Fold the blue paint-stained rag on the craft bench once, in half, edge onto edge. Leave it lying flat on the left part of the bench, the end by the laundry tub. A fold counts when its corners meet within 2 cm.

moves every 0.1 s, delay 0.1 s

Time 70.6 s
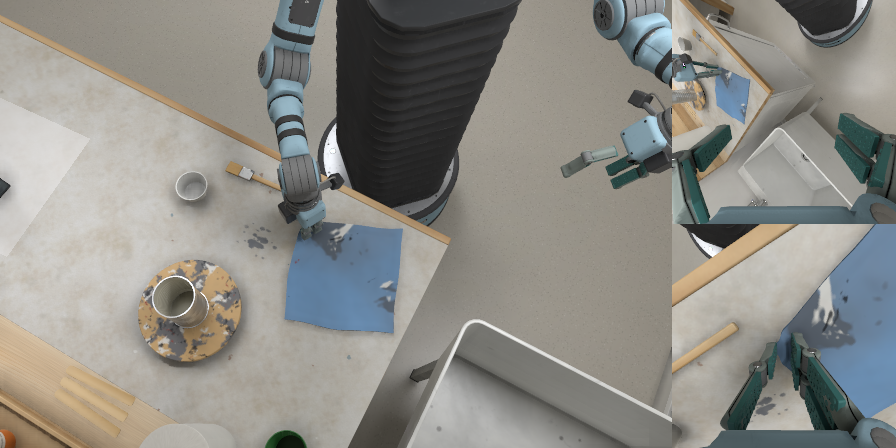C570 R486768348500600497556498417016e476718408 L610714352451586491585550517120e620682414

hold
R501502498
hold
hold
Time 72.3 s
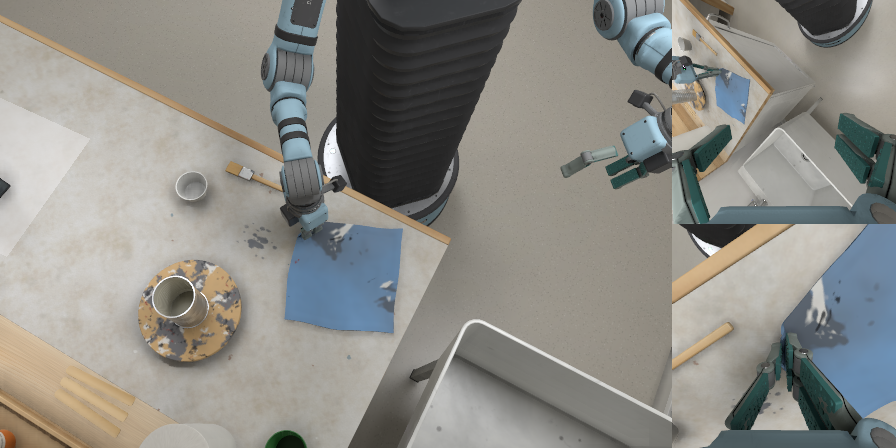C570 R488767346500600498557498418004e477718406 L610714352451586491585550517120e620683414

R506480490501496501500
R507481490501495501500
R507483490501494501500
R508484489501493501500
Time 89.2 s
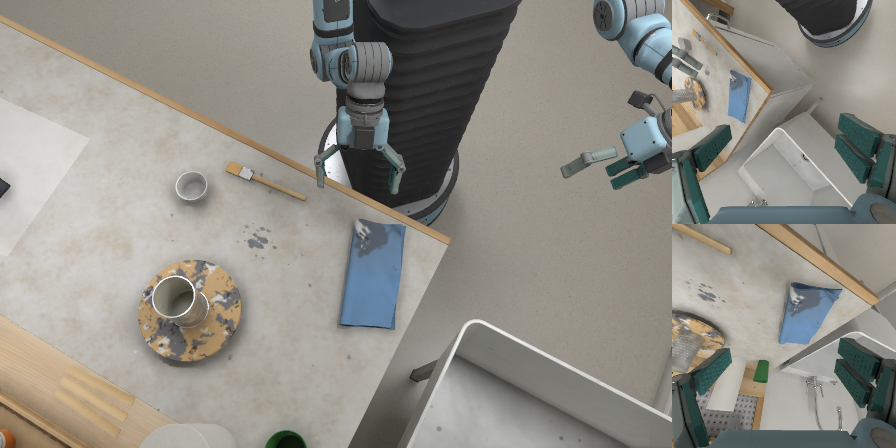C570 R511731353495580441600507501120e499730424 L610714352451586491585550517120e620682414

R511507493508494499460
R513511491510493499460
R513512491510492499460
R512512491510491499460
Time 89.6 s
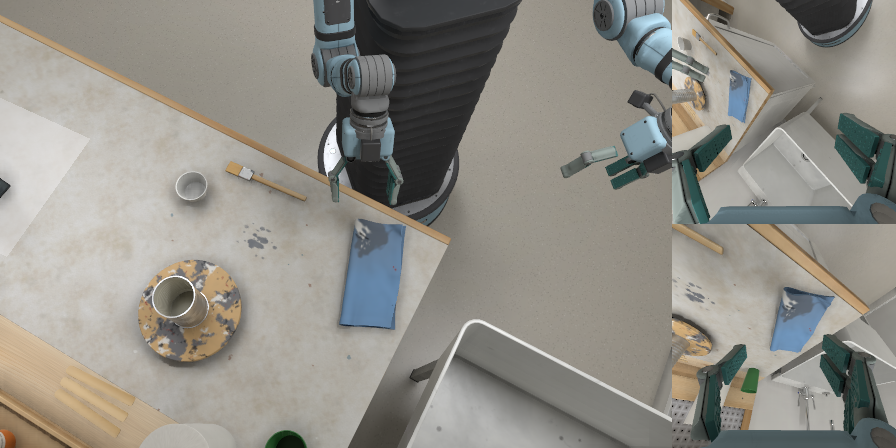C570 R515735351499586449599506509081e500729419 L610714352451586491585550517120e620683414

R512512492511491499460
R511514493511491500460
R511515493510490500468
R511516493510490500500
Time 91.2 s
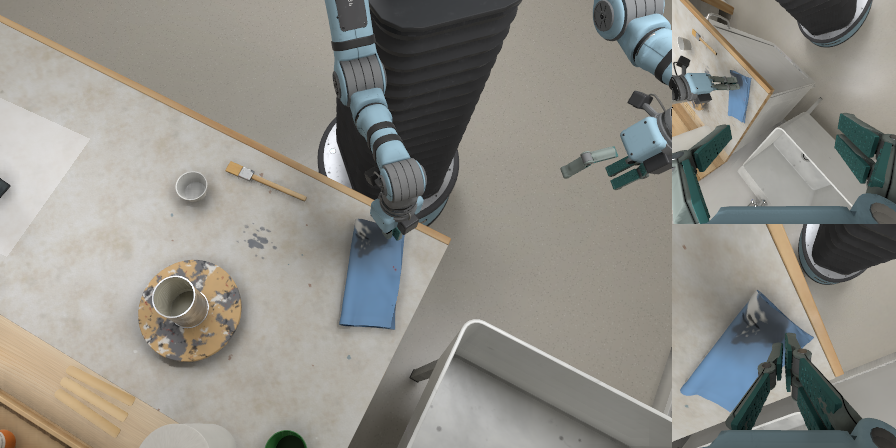C570 R529760343501600498582500558002e511715400 L610714352451586491585550517120e620683414

R501502501
hold
hold
R500501501
R501503502
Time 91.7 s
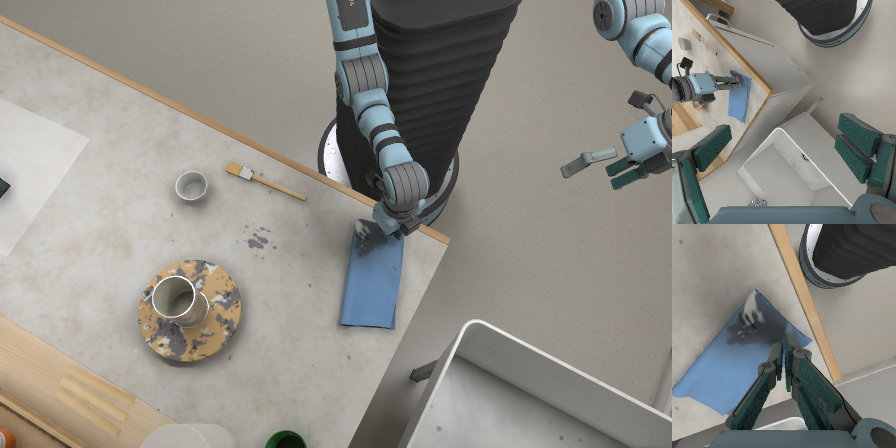C570 R529761343500600500580500560002e512714399 L610714352451586491585550517120e620682414

R503504502
R504504502
R503504503
R503504504
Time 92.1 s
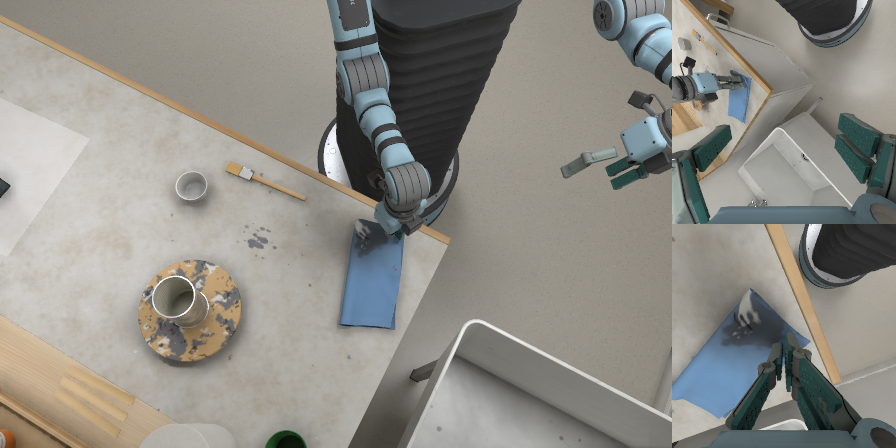C570 R530763344500600499580500560002e512715400 L610714352451586491585550517120e620682414

R503505503
R503504503
R503504502
R503504502
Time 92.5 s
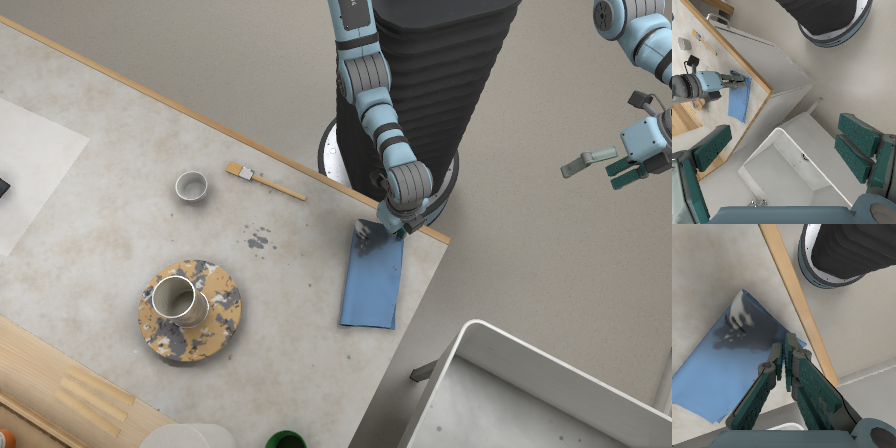C570 R532765345500600500580500560002e513716401 L610714352451586491585550517120e620682414

R503505502
R502505502
R501505501
R500505501
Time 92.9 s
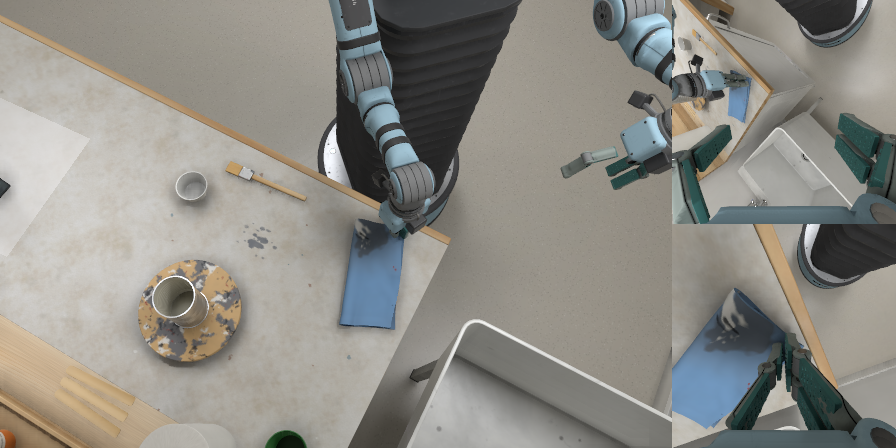C570 R533767346500600500580500560002e514716402 L610714352451586491585550517120e620682414

R500504501
hold
R500502500
hold
hold
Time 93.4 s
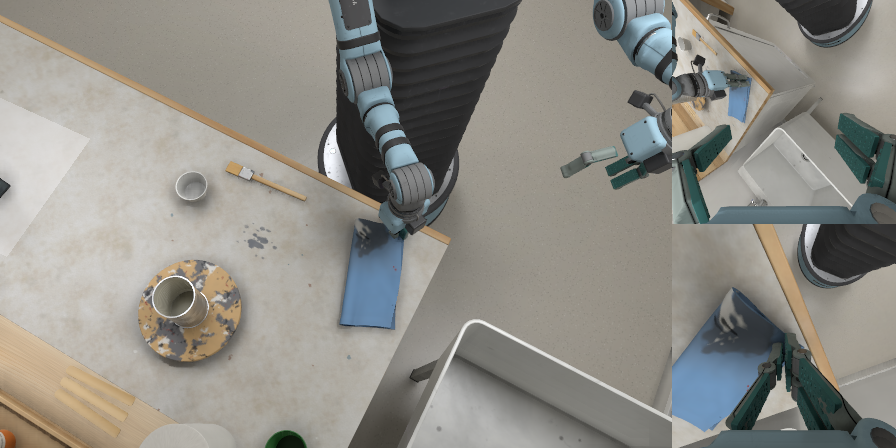C570 R533768346500600499580500560002e514716402 L610714352451586491585550517120e620682414

R500500500
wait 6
R500502501
hold
R500502500
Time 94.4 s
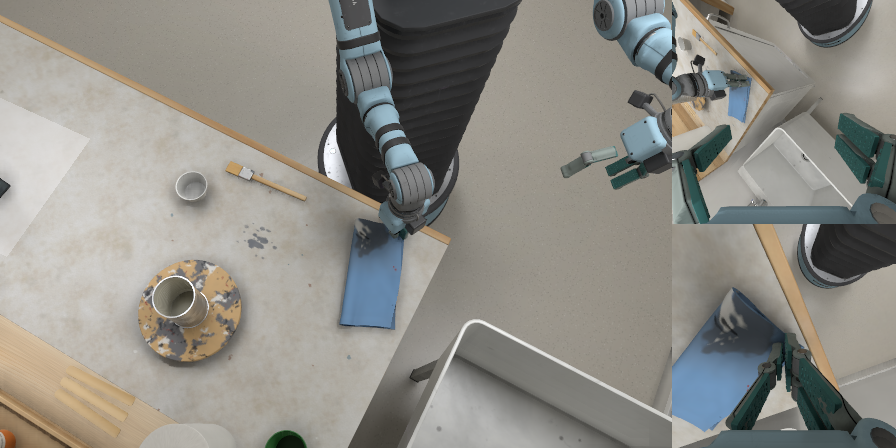C570 R533768346500600499580500560002e514716402 L610714352451586491585550517120e620682414

hold
R500502500
hold
R500503500
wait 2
R500497500
R499492500499501500500
R498488500
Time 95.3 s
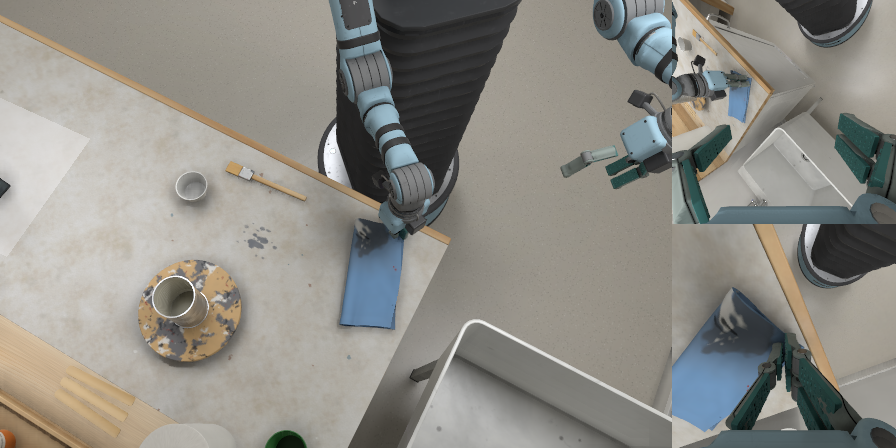C570 R533767346500600499580500560002e514716402 L610714352451586491585550517120e620683414

R497487500499502499500
R495485500498503498500
R491485501497505498500
R487484501496508498500
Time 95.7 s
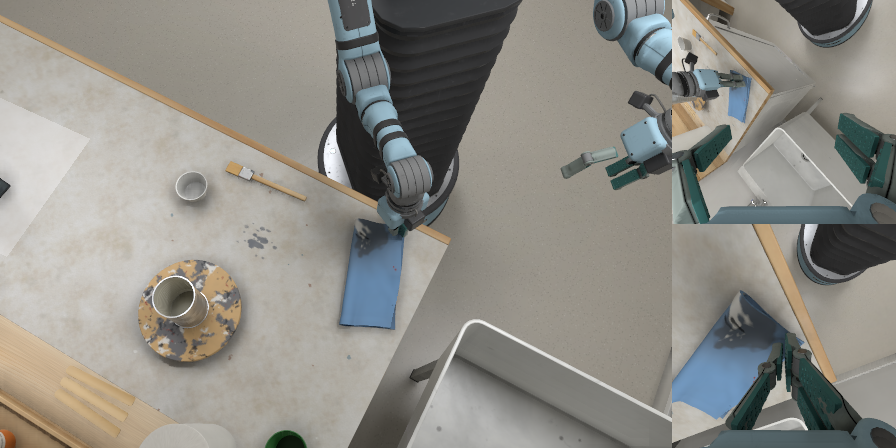C570 R532762346502600497582501557002e513717403 L610714352451586491585550517120e620682414

R486485501496509498500
R490490500498507498500
hold
R499500500
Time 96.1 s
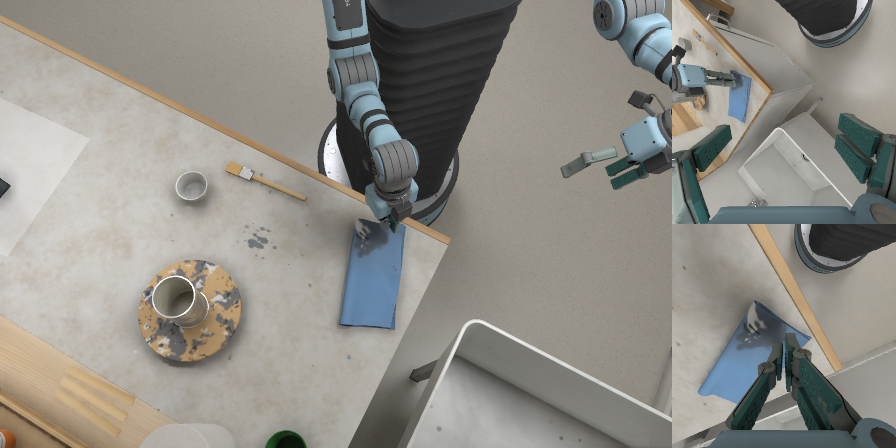C570 R527756346504599491587501548002e508719405 L610714352451586491585550517120e620682414

hold
R499500500500501500500
R493501501500507501500
R486502502501514501500
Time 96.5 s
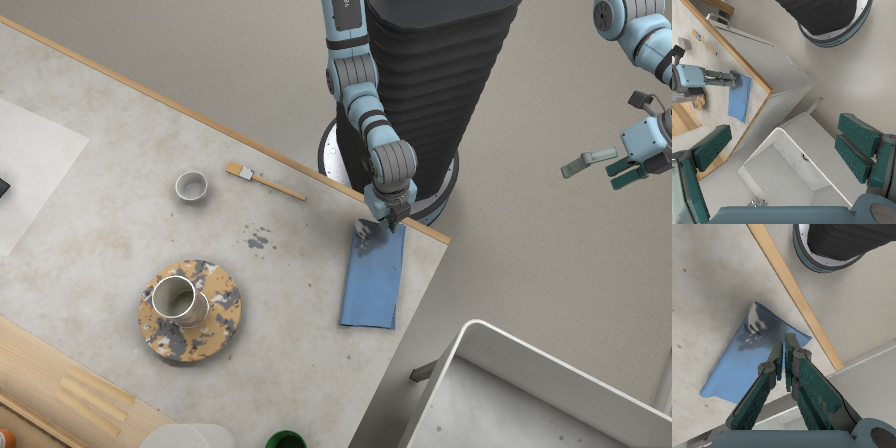C570 R527756346504600491588500547002e508719404 L610714352451586491585550517120e620682414

R483501502502518500500
R484501501502518500500
R485501500501516501500
R487502501502516501500
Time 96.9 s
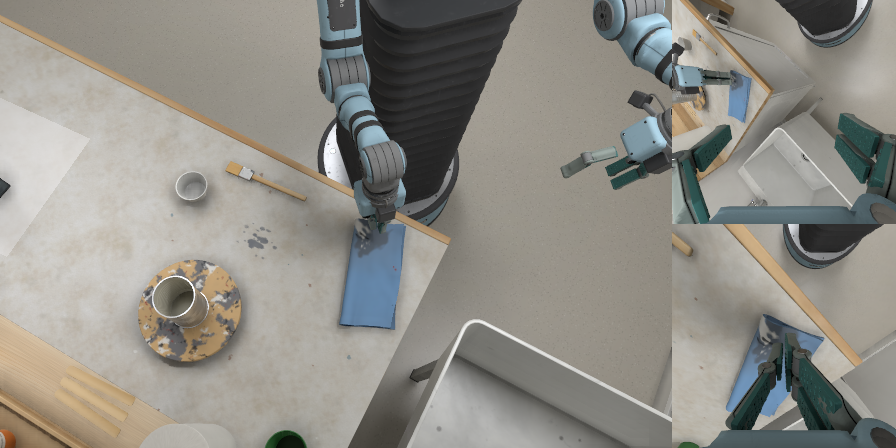C570 R521757346502600493596500527002e504720404 L610714352451586491585550517120e620682414

R488502501502515500500
R490503501502514500500
R490505500502514500500
R491506500502513500500
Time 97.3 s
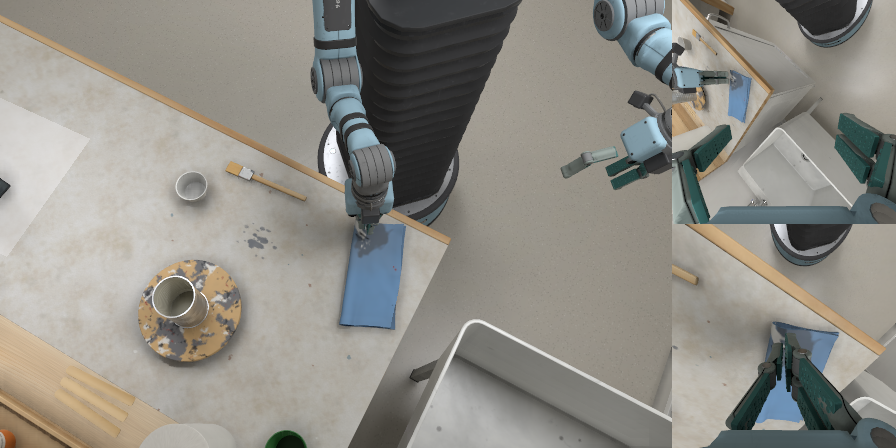C570 R516758346500600495600500506002e500720404 L610714352451586491585550517120e620682414

R492507500502512500500
R492508500503511500500
R495505500502507500500
hold
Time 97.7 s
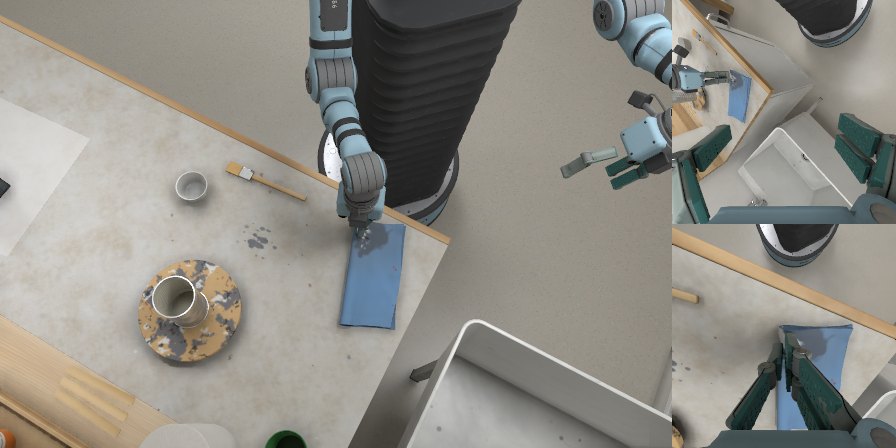C570 R512761346500600499599500488002e498719403 L610714352451586491585550517120e620683414

hold
hold
R500502500
R500505500
R500506500
